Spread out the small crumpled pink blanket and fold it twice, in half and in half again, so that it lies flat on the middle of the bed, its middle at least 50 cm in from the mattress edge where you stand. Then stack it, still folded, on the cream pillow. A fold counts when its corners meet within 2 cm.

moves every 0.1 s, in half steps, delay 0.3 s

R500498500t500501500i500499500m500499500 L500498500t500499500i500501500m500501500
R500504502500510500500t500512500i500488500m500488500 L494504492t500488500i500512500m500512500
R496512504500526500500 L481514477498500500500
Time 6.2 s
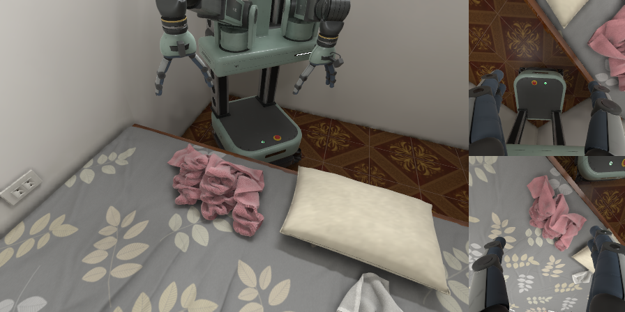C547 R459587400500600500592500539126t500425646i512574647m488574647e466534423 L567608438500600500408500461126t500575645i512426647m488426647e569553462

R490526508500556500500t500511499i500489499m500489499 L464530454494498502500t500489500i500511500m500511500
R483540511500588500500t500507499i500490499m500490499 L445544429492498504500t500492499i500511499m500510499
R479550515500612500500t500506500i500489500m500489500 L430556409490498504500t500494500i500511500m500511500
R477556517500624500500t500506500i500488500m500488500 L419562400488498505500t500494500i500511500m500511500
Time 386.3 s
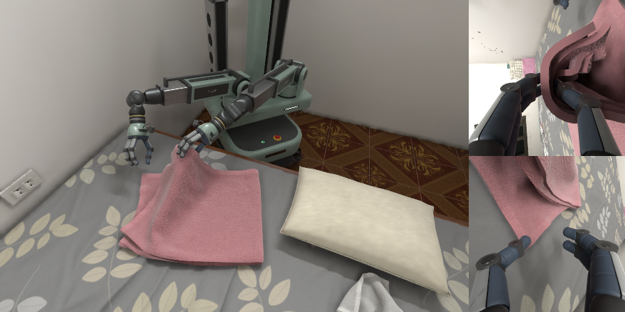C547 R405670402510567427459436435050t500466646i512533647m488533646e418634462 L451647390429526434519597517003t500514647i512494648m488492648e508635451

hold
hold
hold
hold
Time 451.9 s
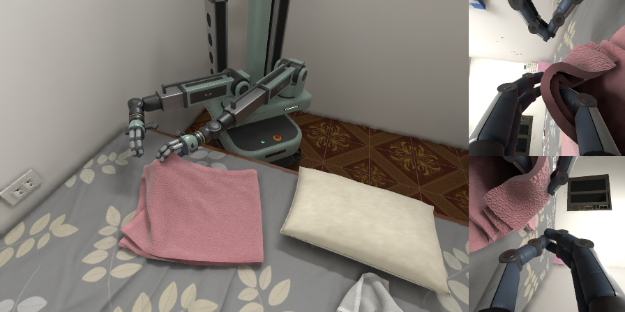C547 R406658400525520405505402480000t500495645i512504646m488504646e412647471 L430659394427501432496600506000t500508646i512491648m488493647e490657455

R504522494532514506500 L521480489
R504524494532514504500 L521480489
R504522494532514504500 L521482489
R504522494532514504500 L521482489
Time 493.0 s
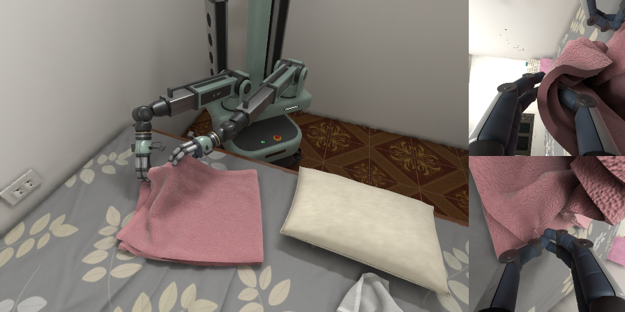C547 R410681388502574433503433426000t500496645i512504646m488504646e426639447 L445649381427501432496600506000t500508646i512491648m488493647e503649444

R498518502i500491496m500490496
R494510508t500511495
R493504514
R489500519
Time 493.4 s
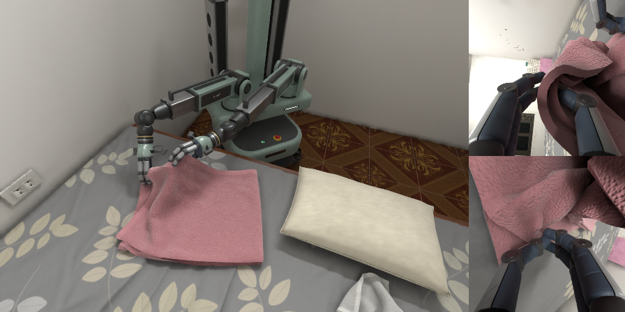C547 R411685388503574433503433426000t500498645i512503647m488503647e426642447 L445649381427501432496600506000t500508646i512491648m488493647e503649444

R487498519
R487498519
R487498521
R491498520
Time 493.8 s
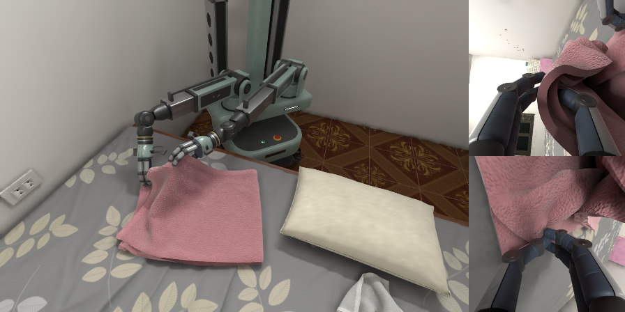C547 R409686389503574433503433426000t500498646i512503647m488503647e425643449 L445649381427501432496600506000t500508646i512491648m488493647e503649444

R491498520
R493498520
R495496520
R495496520
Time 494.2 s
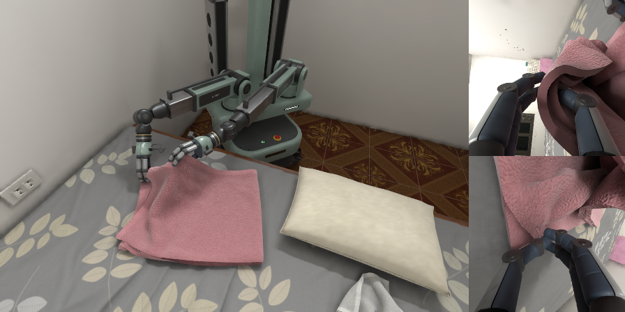C547 R407686393502574433503433426000t500498646i512503647m488503647e423643452 L445649381427501432496600506000t500508646i512491648m488493647e503649444

R495496520
R497498520
R499498522
R499498522
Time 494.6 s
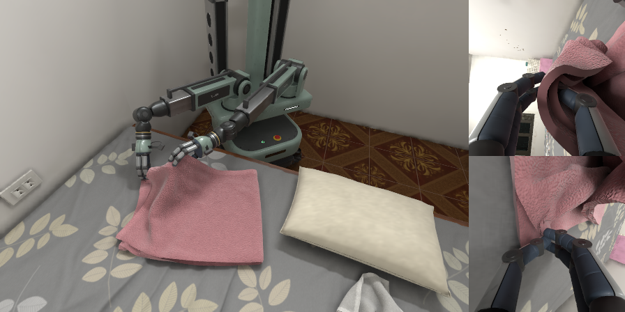C547 R406686397503574433503433426000t500498646i512503647m488503647e422643455 L445649381427501432496600506000t500508646i512491648m488493647e503649444

R499498520
R501496514
R500494508
R500484504t500497500i500501500m500501499
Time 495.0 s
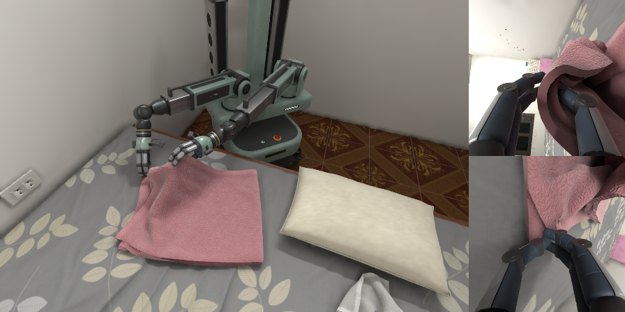C547 R405686400502574433503433426000t500498646i512503647m488503647e422643458 L445649381427501432496600506000t500508646i512491648m488493647e503649444

R498472502
R498462502
R496458502t500498500i500501500m500501500
R492460500500502500500t500500499i500500499m500500499
